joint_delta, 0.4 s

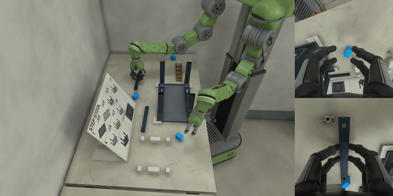R joints 5 14 39 51 131 132 -27, 581 -246 901, -1 0 -100, -89 45 1, 18, tips 19 -16 147, 18 18 146, -18 17 146, -18 -17 146. L joints 24 -18 67 65 66 -142 -97, 473 328 952, 13 -12 -98, 67 74 0, 37, tips 18 27 146, 18 -27 146, -18 -27 146, -18 27 146. Torso joints 763. Base. Camera 892 895 1874, -22 -67 -71, -94 35 -4

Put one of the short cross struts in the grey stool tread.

R500516489493508490507485t500523488i500467483m500468483r500531484 L500499501500501499500501t500500500i500500500m500500500r500500500 B500500500
